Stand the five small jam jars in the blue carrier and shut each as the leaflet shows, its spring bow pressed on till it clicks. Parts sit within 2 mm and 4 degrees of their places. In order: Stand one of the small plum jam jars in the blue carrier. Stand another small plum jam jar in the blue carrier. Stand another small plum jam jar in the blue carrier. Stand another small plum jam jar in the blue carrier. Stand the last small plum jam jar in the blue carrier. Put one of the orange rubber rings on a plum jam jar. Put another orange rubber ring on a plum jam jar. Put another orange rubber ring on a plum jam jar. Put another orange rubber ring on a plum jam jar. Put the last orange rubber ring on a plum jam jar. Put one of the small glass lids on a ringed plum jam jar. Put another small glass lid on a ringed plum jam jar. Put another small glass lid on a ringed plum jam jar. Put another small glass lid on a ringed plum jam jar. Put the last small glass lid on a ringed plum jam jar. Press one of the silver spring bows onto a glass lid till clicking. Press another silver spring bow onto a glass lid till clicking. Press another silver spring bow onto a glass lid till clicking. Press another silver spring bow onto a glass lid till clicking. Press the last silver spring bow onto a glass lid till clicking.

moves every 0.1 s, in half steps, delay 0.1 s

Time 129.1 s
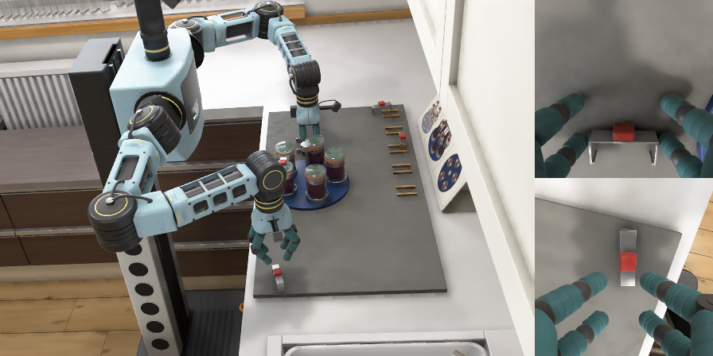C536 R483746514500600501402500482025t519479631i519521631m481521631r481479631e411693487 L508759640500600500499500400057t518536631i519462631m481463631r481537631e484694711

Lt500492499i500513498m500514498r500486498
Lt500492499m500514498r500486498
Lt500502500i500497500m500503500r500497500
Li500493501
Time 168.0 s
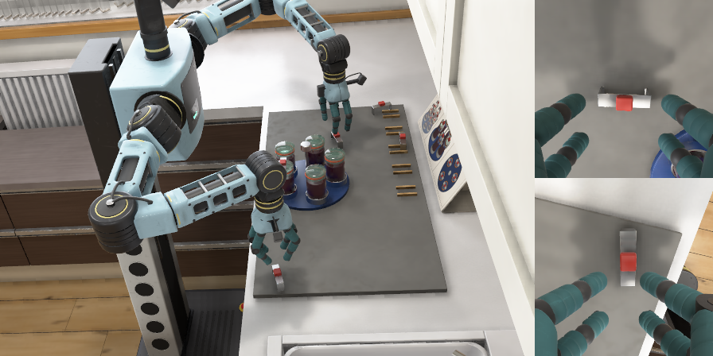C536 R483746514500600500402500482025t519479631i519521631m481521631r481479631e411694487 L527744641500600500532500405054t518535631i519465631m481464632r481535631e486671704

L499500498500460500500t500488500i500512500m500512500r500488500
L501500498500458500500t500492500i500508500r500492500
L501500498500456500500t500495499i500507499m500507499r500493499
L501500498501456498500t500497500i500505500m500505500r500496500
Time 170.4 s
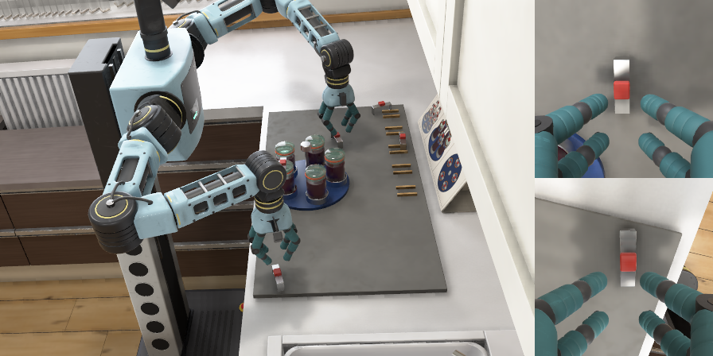C536 R483746514500600501402500482025t519479631i519521631m481521631r481479631e411694487 L529746637500600500597500525025t518521631i519479631m481480631r481521631e488668698

hold
hold
L495518503
L493536504
L495542505
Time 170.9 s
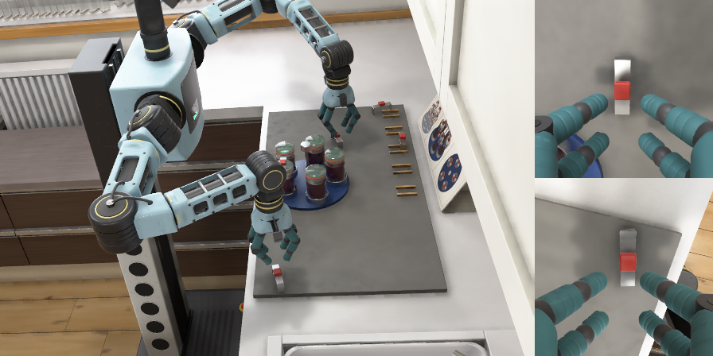C536 R483746514500600501402500482025t519479631i519521631m481521631r481479631e411694487 L529748637500600500597500526025t518521631i519479631m481480631r481521631e488668698

L497534503
L497520503
hold
hold
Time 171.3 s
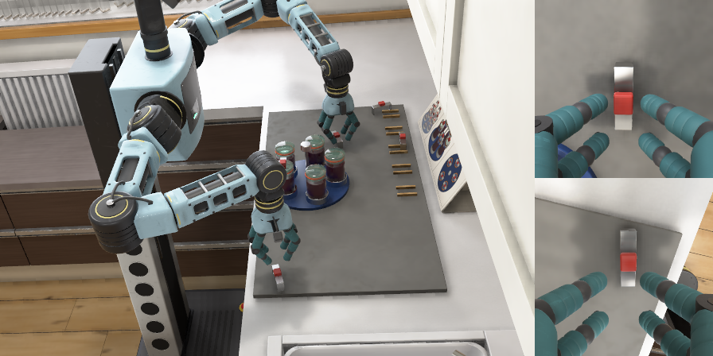C536 R483746514500600501402500482025t519479631i519521631m481521631r481479631e411694487 L529753638500600500597500526025t518521631i519479631m481480631r481521631e489671697

hold
Lt500495500i500505500m500505500r500495500
hold
Lt500495500i500505500m500505500r500495500
Lt500495500i500505500m500505500r500495500
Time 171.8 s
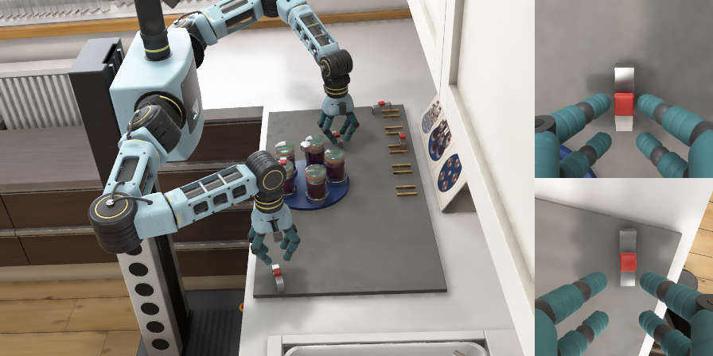C536 R483746514500600501402500482025t519479631i519521631m481521631r481479631e411694487 L528753638500600500597500526018t518517631i519482631m481483631r481518631e489671697

Lt500495500i500505500m500505500r500495500
Lt500499500i500501500m500505500r500495500
Lt500497499i500505498m500504499r500497499
Lt500494497i500511496m500507497r500493497
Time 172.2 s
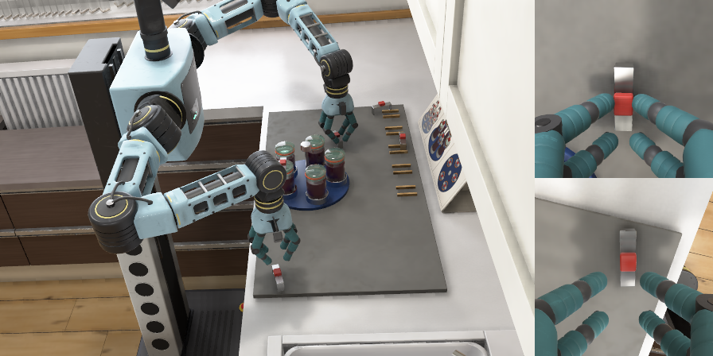C536 R483746514500600501402500482025t519479631i519521631m481521631r481479631e411694487 L528753638500600500597500526013t518514632i519485632m481488631r481512631e489671697

Lt500493497i500511495m500507496r500493496
Lt500492497i500512496m500507497r500493497
Lm500504498
hold
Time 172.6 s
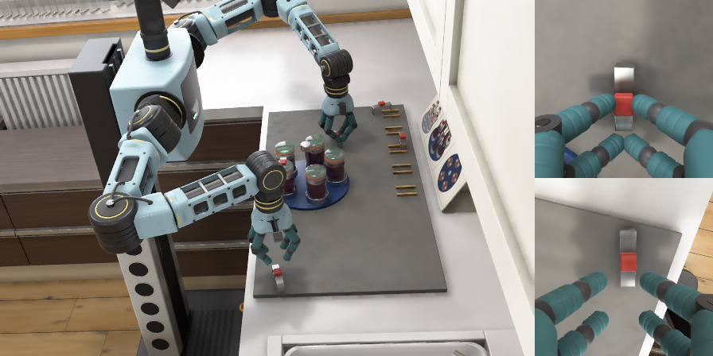C536 R483746514500600501402500482025t519479631i519521631m481521631r481479631e411694487 L528753638500600500597500526011t518513631i519486631m481494629r481507629e489671697

L498498501
L498492501
L498482501
L499472502
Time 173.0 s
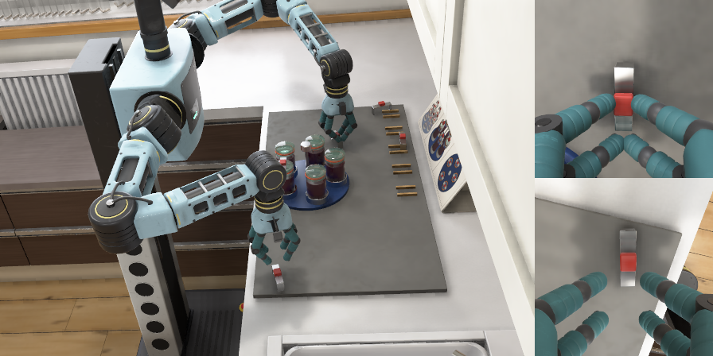C536 R483746514500600501402500482025t519479631i519521631m481521631r481479631e411694487 L528753638500600500597500526011t518513631i519486632m481494629r481507629e489671698

L499468502
L499474502
L498486501
hold
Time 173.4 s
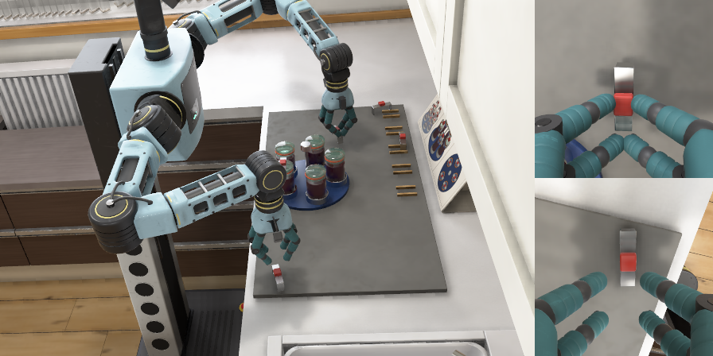C536 R483746514500600501402500482025t519479631i519521631m481521631r481479631e411694487 L529748638500600500597500526011t518513631i519486632m481494629r481507629e488668698

hold
hold
L496482501500502500500
L493464496500506500500
L486440482500512500500
